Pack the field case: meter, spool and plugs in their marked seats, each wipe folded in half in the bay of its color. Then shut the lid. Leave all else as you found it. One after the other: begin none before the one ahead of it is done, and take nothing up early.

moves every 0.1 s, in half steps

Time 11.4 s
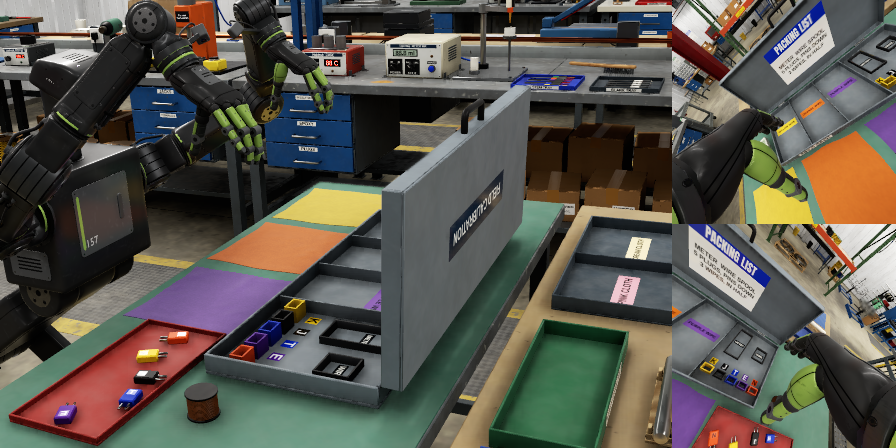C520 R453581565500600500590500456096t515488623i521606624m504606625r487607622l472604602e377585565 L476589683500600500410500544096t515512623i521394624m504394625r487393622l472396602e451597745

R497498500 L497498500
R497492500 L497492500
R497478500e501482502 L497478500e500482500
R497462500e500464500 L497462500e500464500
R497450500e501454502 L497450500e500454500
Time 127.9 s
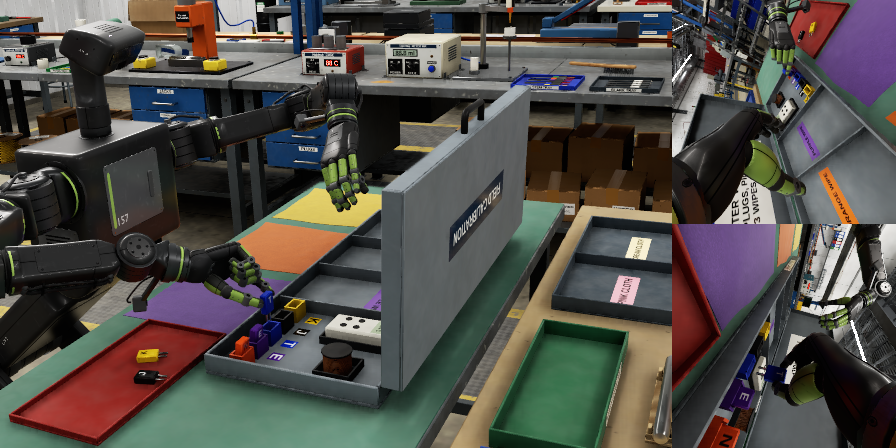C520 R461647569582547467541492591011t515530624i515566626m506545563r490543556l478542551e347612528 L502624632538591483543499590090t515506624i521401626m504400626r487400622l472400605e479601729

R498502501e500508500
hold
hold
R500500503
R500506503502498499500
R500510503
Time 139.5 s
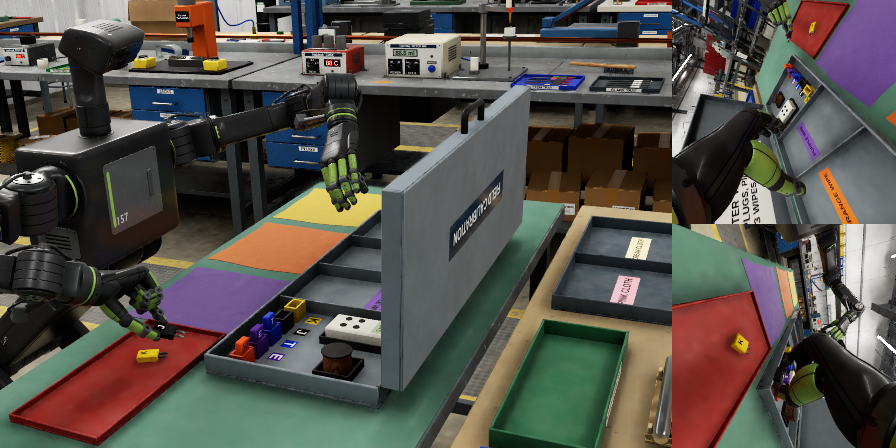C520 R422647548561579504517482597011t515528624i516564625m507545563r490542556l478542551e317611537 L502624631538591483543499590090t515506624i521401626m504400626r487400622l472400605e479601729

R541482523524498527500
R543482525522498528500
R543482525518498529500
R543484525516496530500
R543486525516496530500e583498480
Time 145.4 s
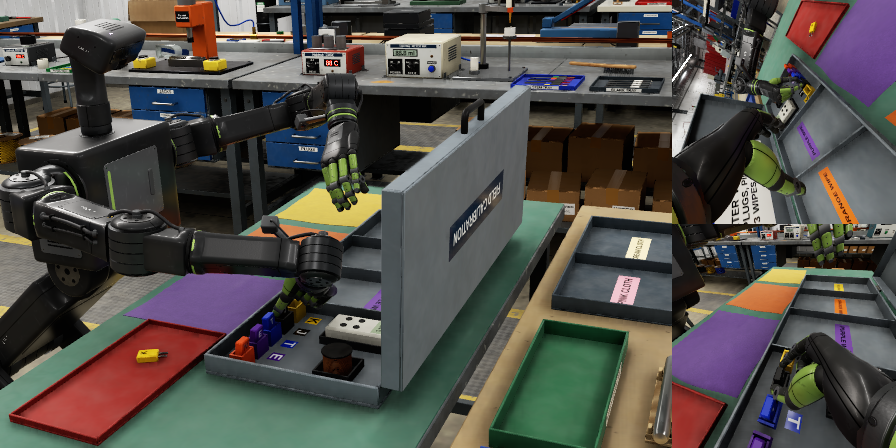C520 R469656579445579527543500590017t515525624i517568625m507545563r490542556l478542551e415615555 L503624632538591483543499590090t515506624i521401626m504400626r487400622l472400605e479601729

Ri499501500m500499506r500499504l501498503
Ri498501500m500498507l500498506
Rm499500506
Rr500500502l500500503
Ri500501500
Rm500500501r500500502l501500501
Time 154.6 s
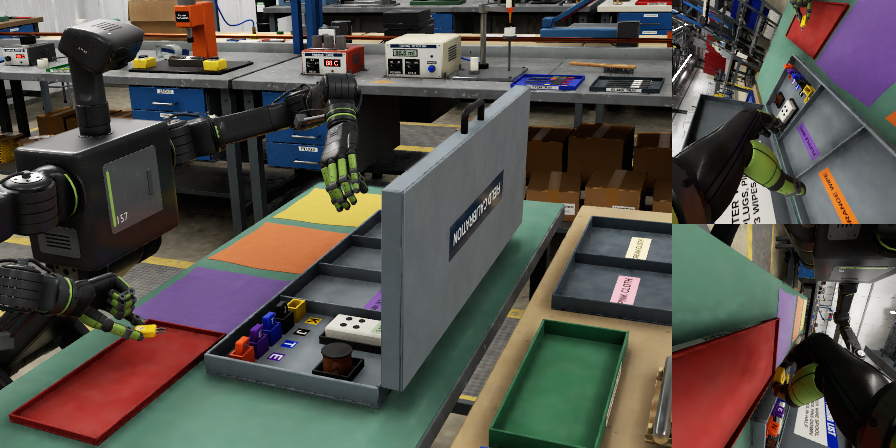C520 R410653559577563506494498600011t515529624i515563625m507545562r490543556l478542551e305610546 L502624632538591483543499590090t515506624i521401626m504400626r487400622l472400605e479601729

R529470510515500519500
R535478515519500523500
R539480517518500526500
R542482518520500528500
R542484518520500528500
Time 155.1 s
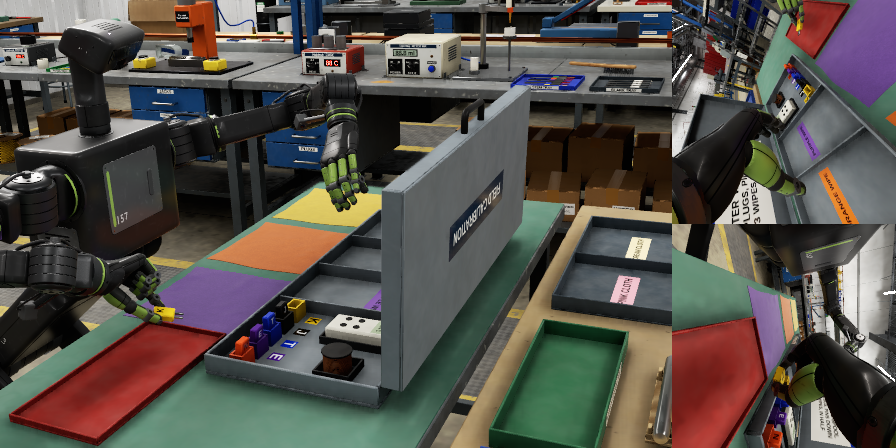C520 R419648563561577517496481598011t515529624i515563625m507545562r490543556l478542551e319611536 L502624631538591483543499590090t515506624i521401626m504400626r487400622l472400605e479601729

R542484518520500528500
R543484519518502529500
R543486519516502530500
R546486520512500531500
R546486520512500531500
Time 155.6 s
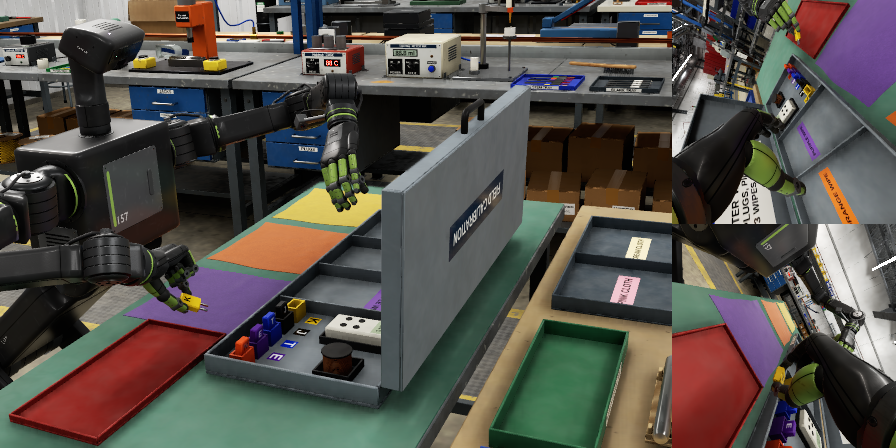C520 R430645568538587530505466594011t515529624i515563625m507545562r490543556l478542551e340614529 L502624631538591483543499590090t515506624i521401626m504400626r487400622l472400605e479601729

R545488521511502533500t501518494
R545488521508502532500
R545488521508500532500
R546490522506500533500
R549490523503502533500
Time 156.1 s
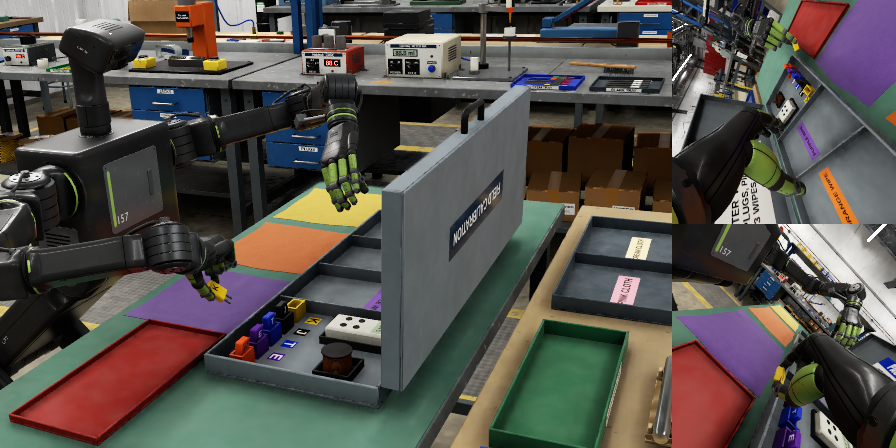C520 R441642574510592538517461591011t515529624i515563625m507545562r490543556l478542551e362614528 L502624631538591483543499590090t515506624i521401626m504400626r487400622l472400605e479601729

R549490523502502534500
R549492523501502533500
R550494524499502534500
R550494524496502534500
R553496525493504533500
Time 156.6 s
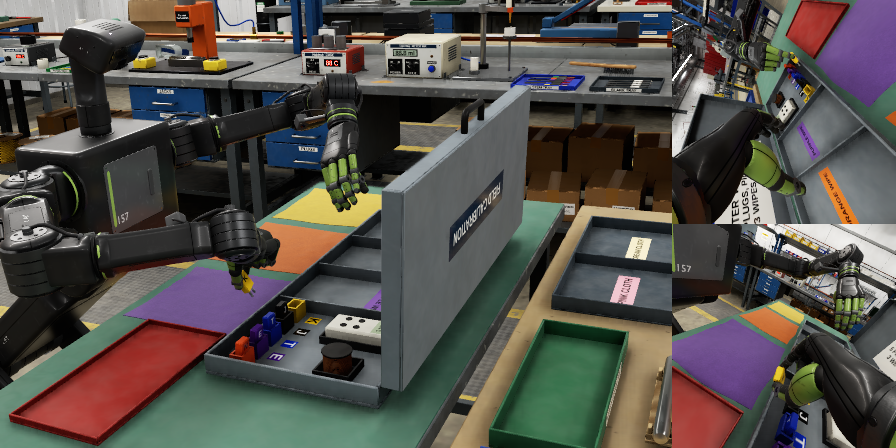C520 R454641580481590538530469590011t515529624i515563625m507545562r490543556l478542551e385611534 L503624632538591483543499590090t515506624i521401626m504400626r487400622l472400605e479601729

R553496525492504532500
R553498525491504533500
R552498527488504533500
R554498529485504530500
R550504527486504527500
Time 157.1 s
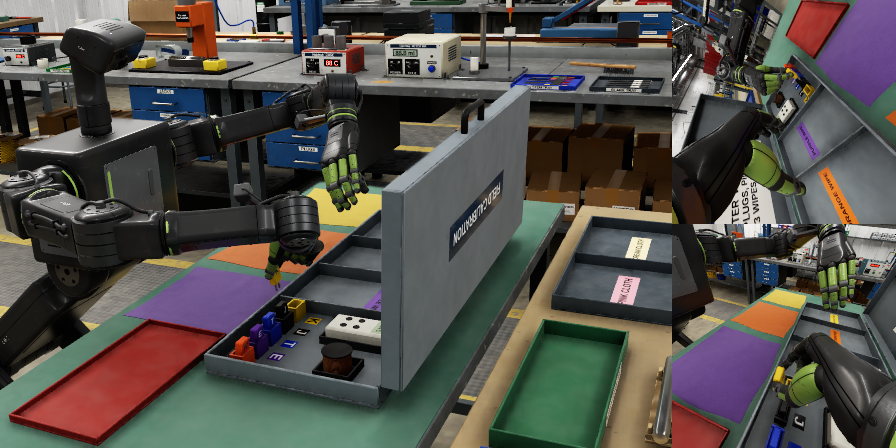C520 R468640586455584531540488591010t515529624i515563625m507545562r490543556l478542551e408607548 L503624632538591483543499590090t515506624i521401626m504400626r487400622l472400605e479601729

R543508522487504523500
R531514516491504517500
R515522509495502509500
R502524503
R499520498
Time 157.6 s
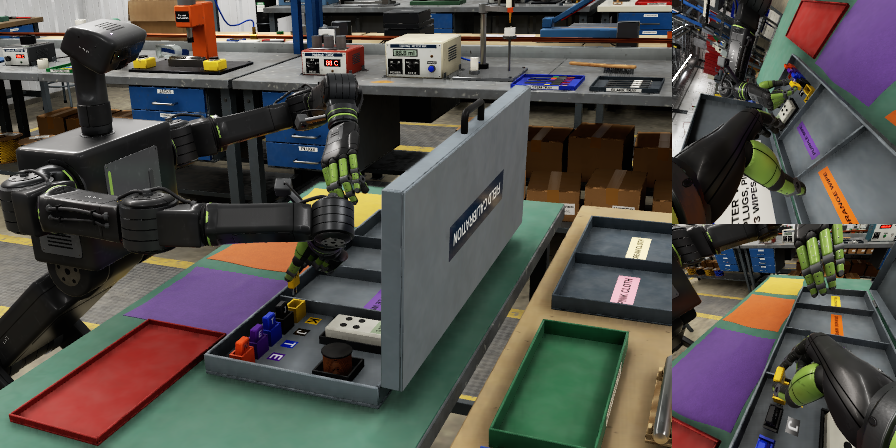C520 R475645590444579527543500590010t515529624i515563625m507545562r490543556l478542551e420608561 L503624632538591483543499590090t515506624i521401626m504400626r487400622l472400605e479601729

R497512500500500500500
hold
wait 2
R497498500
hold
R496502501
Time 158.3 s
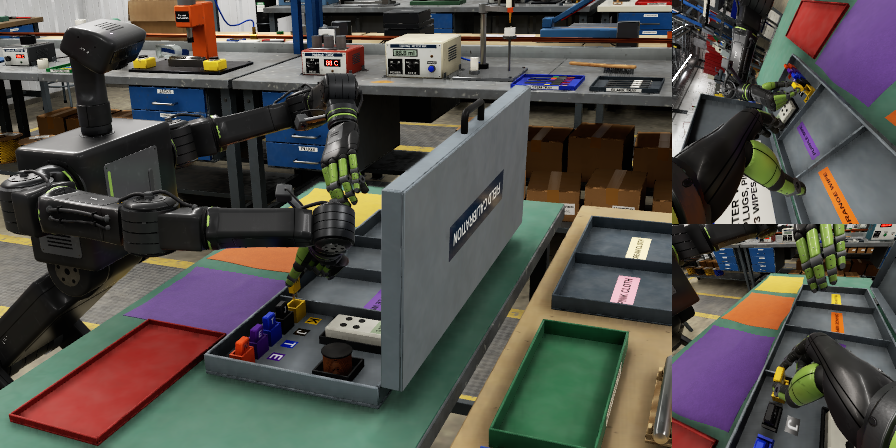C520 R475647590444579526543500590010t515529624i515563625m507545562r490543556l478542551e420609561 L503624632538591483543499590090t515506624i521401626m504400626r487400622l472400605e479601729

R496506501
R497510500
R497512500
R496512501
R496512501
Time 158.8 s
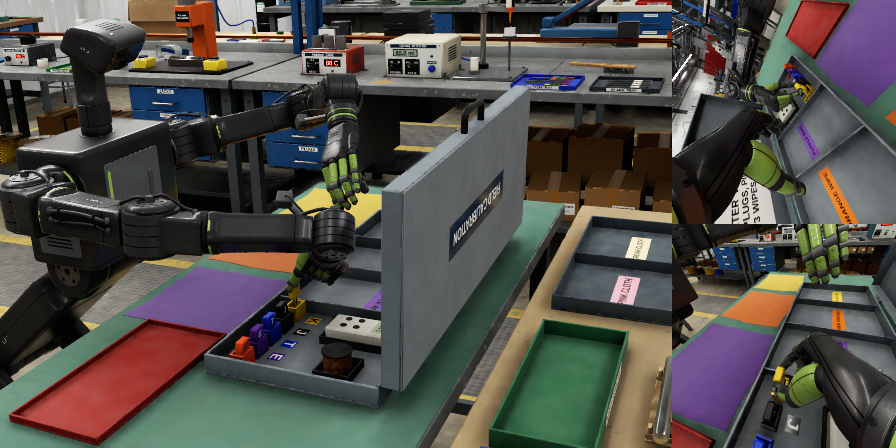C520 R475649590444579526543500590010t515529624i515563625m507545562r490543556l478542551e420611561 L503624632538591483543499590090t515506624i521401626m504400626r487400622l472400605e479601729

R497512500
R497512500
R497510500
R497510500
R497512500
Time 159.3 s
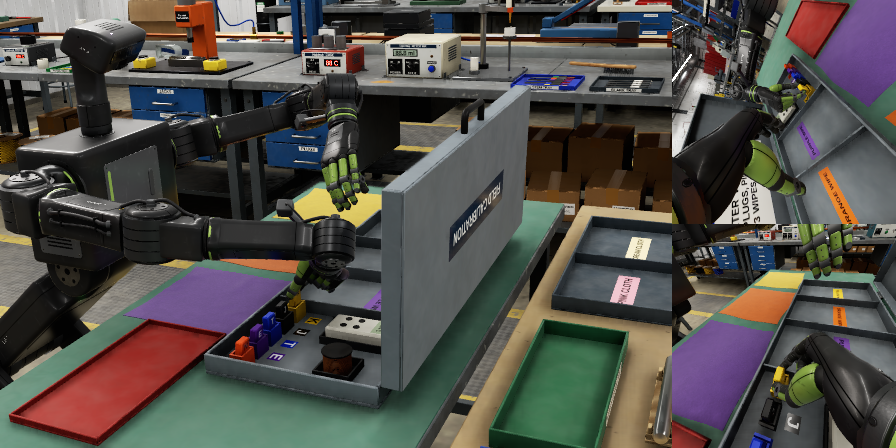C520 R475653590444579526543500590011t515529624i515563625m507545562r490543556l478542551e420613561 L503624632538591483543499590090t515506624i521401626m504400626r487400622l472400605e479601729

R497512500
R497508500
R497504500
hold
hold
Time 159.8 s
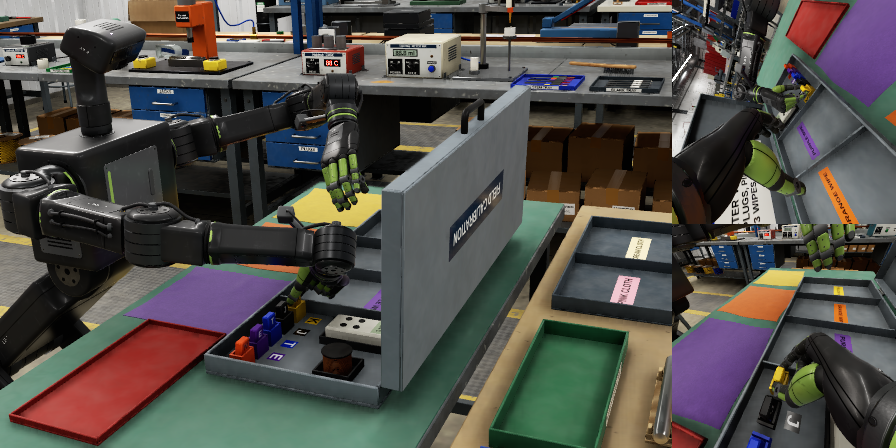C520 R475656589444579526543500590011t515529624i515563625m507545562r490543556l478542551e420614562 L503624632538591483543499590090t515506624i521401626m504400626r487400622l472400605e479601729

hold
hold
R496498501
R494498499
R494498499
hold
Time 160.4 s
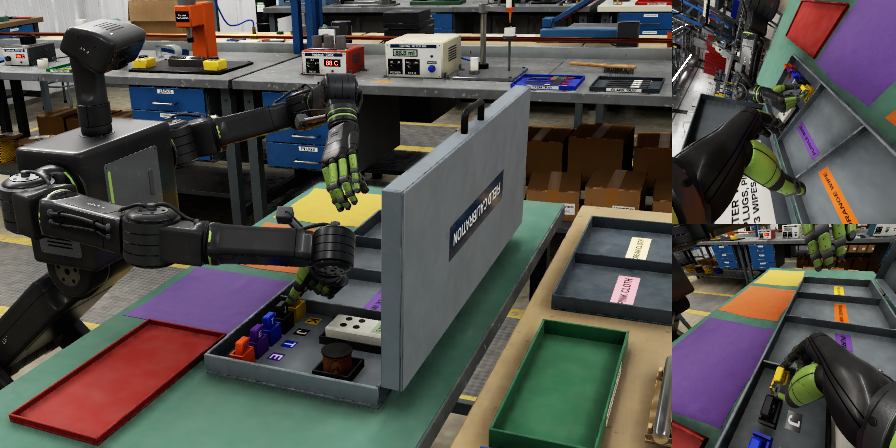C520 R474656589444579526543500590011t515529624i515563625m507545562r490543556l478542551e420614561 L503624632538591483543499590090t515506624i521401626m504400626r487400622l472400605e479601729

hold
Rt501514496i502486495
Rt500505499i501495499
Rt500499500i500501500
Rt500497500i500503500
Rt500496500i500504500
hold
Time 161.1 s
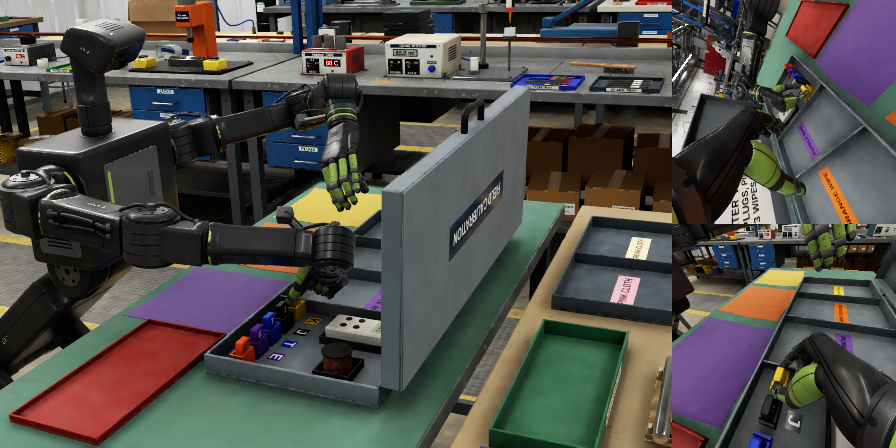C520 R474656589444579526543500590015t514526624i515567625m507545562r490543556l478542551e420614561 L503624632538591483543499590090t515506624i521401626m504400626r487400622l472400605e479601729

Ri500503500m500499502r500499502l500499501
Rm500499506r500497503l500500503
Rr500498506l500499504
Ri500501500m500500506r500499504l501497504
Rm500500506r500500503l501498505
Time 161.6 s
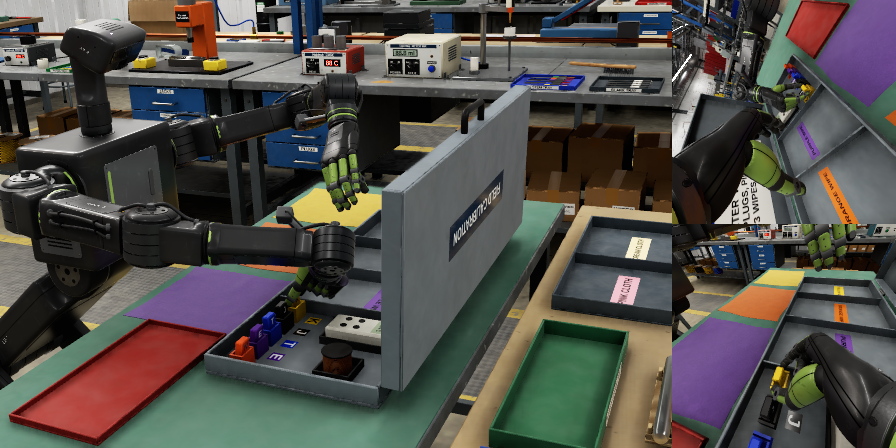C520 R474656589444579526543500590018t514524624i515570625m507544568r490540560l478541554e420614561 L503624632538591483543499590090t515506624i521401626m504400626r487400622l472400605e479601729

Rr500500502
Rr500500502
Rm500500502r500500502l500500502
Rr500500502
Rr500500502
Rr500500502
hold
Lt500501500i498498500m499510500r500504500
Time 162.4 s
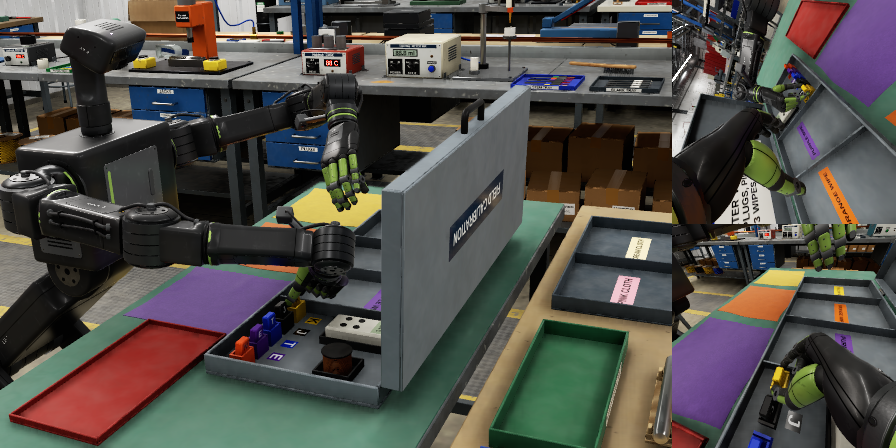C520 R474656589444579526543500590018t514524624i515570625m507544574r490540566l479539560e420614561 L503624632538591483543499590090t515506624i521401626m504400626r487400622l472400605e479601729

Lt500503500i496496499m500534489r500525497l502515505
Lt500505499i495495498m501550467r501550477l505544499
Lt500505499m502542454r503552453l507559474
Lm502521462r503531451l505542454
Ll502516458
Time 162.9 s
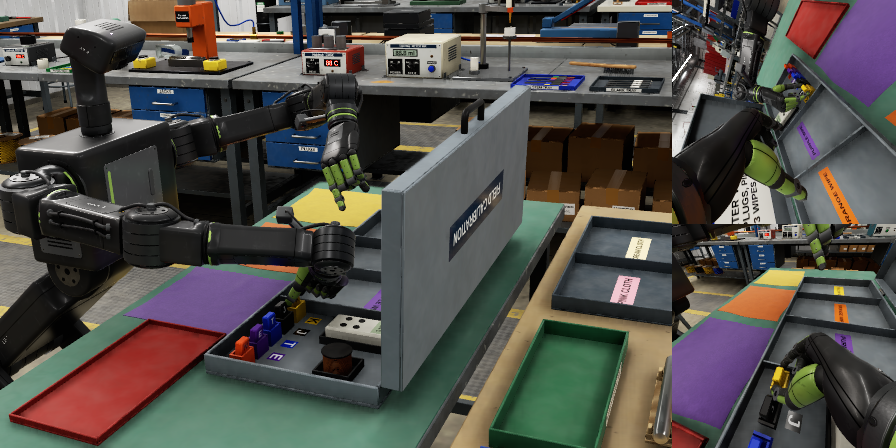C520 R474656589444579526543500590018t514524624i515570625m507544574r490540566l479539560e420614561 L503624632538591483543499590070t515512623i516399625m506455581r490459578l478461582e479601729

Lm500502493r500501489l500499480
Lm500500498r500500496l501500496
Lm500500499l501500498
hold
hold
R497492500 L482500506501500502500l500500499
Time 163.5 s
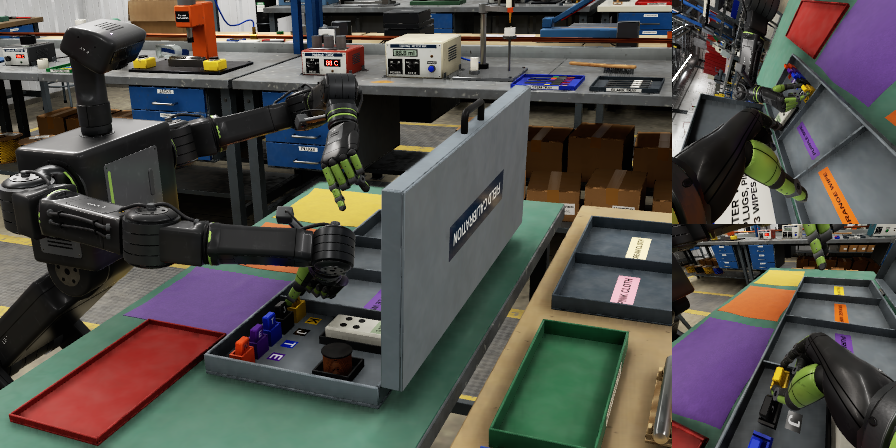C520 R474656589444579526543500590018t514524624i515570625m507544574r490540566l479539560e420614561 L503624632538591483543499590070t515512623i516399625m506456575r490460566l479461561e479601729

R497484500 L464504513503500508500l500500499
R496476501 L443510522504500512500
R496468501 L430514528506500513500
R496458501 L423514528507500515500
R494452499 L424514527508502517500e490496523
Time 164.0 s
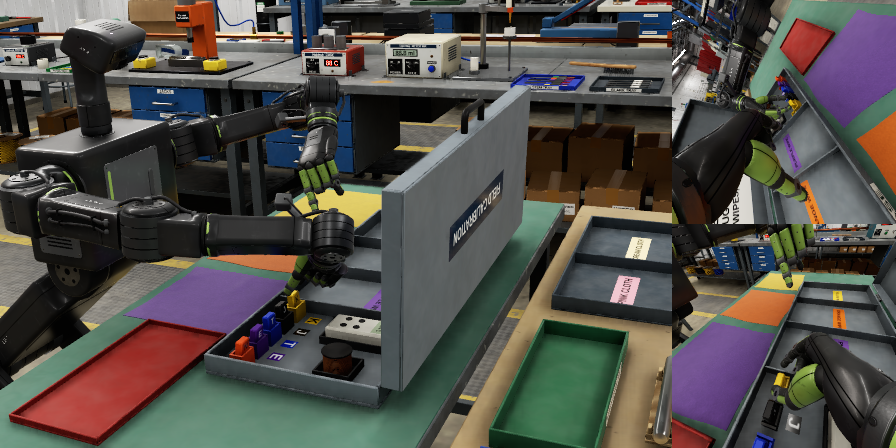C520 R474649590444579526543500590018t514524624i515570625m507544574r490540566l479539560e419611560 L488627638528595487543500590070t515512623i516399625m506456575r490460566l479461560e477602735

R494454499498500494500 L424514527508502517500
R496462501494500487500 L424512527508500517500
R496472501490500477500 L422512527508500517500
R493480501488500472500 L423512523507502515500
R493484501485500468500e457468462 L427512514507502515500
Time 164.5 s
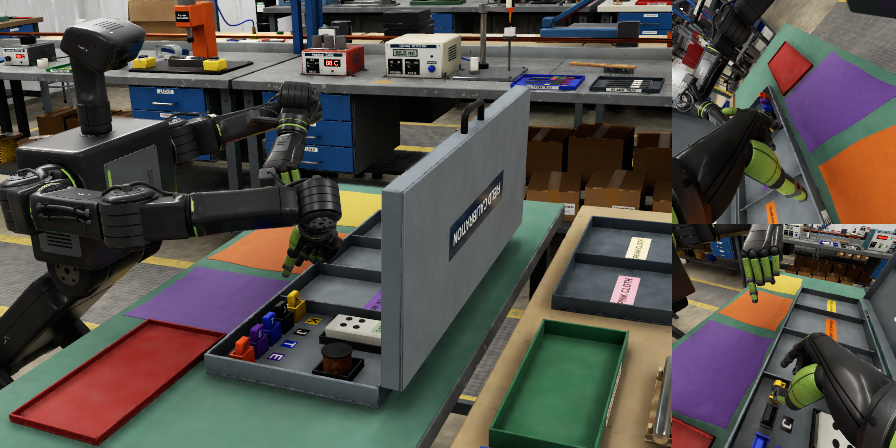C520 R474641590457588521543500590018t514524624i515570625m507544574r490540566l479539560e413603553 L467631645514599493544500590070t515512623i516399625m506456575r490460566l479461560e474602741

R494486502484500467500 L434514507508500514500t500495501i499500500e500496497
R492490503484502467500 L438514496508500514500
R493490508485502466500t501498500i500501500 L444512484504500512500t500492501i499504500
R496494514485500468500 L449516471504502512500t500493500
R499496524485500468500t501496500i500504500 L454516465505502509500t500489500i500508500
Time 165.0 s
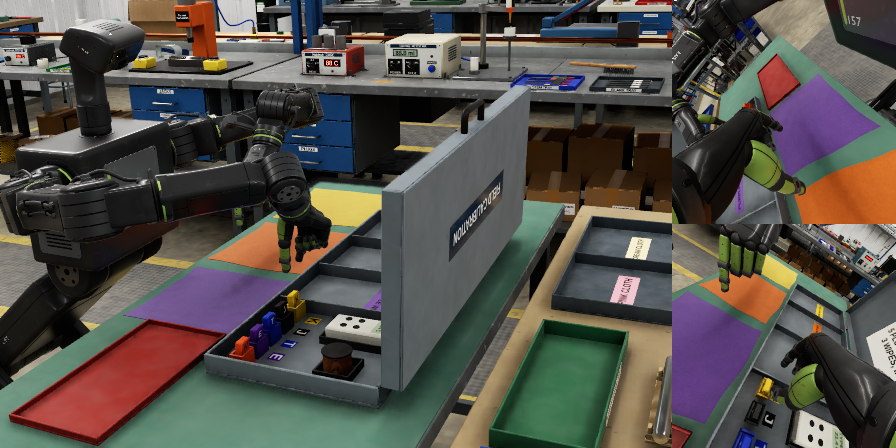C520 R474639591485599507544501590020t515522624i515571625m507544574r490540566l479539560e402596545 L451635643503600499544500590059t515504624i515403626m506456575r490460566l479461560e476602736

R500500536485500468500t500497500 L458516460505500509500t500496501i500503501
R502502544484502467500t500494500i500506500 L458516457505500509500t501488501i501512501m500500497r500500498l500499498
R505504552484502467500 L460514456503500508500t500495500i500509500m500500499r500501500l500500499e515492442
R505506555486500470500t500495500i500504500 L459514458503500508500t500492499i500506499r500500501e512492444
R505506547490500475500 L467510465501500507500t500493499i500505499m500500502e508496455
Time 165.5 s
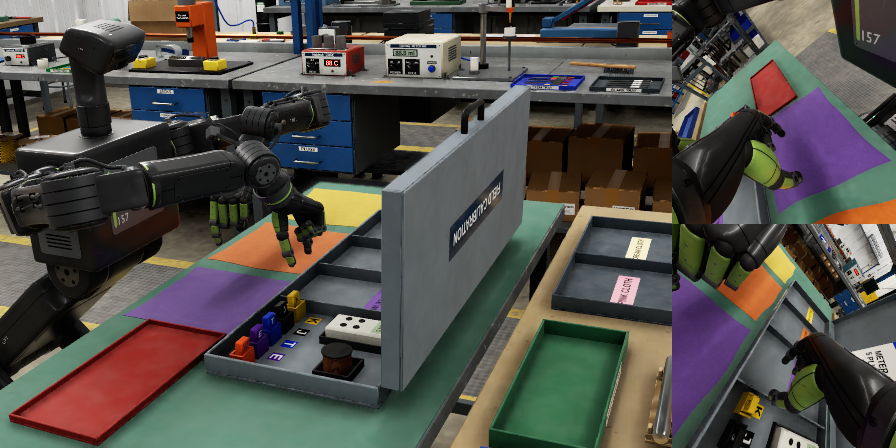C520 R477641602514599492544501590030t515516624i515578625m507544574r490540566l479539560e398591544 L440640632495600503544499590041t515492625i515415626m506456573r490460566l478461559e481600721

R502504534492500481500 L476506476501500504500t500496500i500502500m500500501r500499500e507500467
R499502518i500501500 L487502487500500503500t500486499i501514499m500500498r500500497l501499498e502500480
R499498506499500496500 Lt500498500i500503500m500500499r501500500l501500500e501502494
Lt501487498i501513498m500500498r500500499l501500499
Lt500505500i500496500m500500502r500500502l500500502
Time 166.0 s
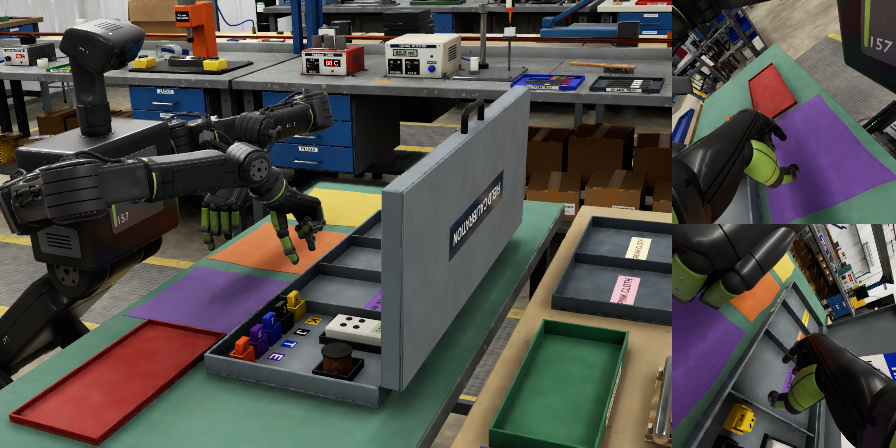C520 R478641607523597489545500590032t515514624i515579625m507544574r490540566l479539560e398588545 L437641628492600504544500590026t515482624i516424625m506456573r490460565l479461558e481600716

Li499496500l500500501
Lr500500501
L497498500
Li500499500
hold
hold
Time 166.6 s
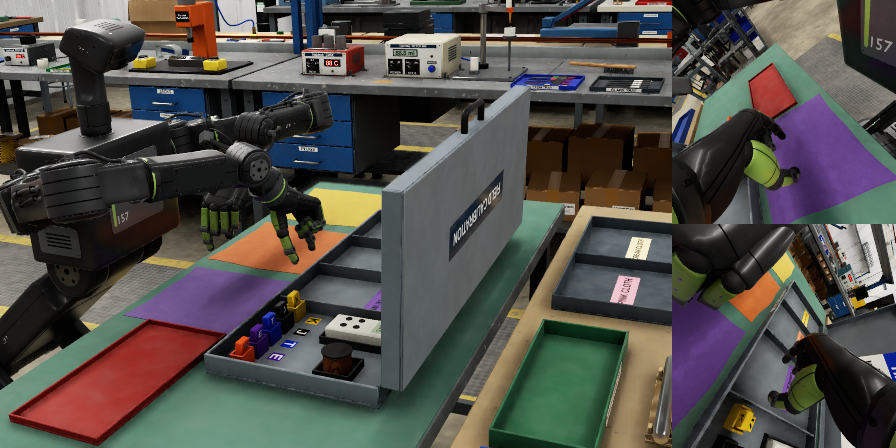C520 R478641606523597489545500590032t515514624i515579625m507544574r490540566l479539560e398588545 L437641628492600503544501590032t515486624i515421625m506456575r490460566l479461559e481600716

B496498500
B485493500
B471487500
B460482500
B456481500
